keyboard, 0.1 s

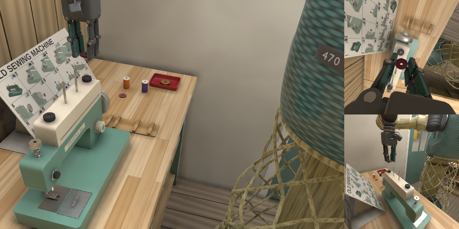R -203 344 757, 0 100 1, 98 0 -22, 29. Base. Camera 694, 5 58 81, 100 -9 0

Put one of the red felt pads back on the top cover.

> a6 s21 x5
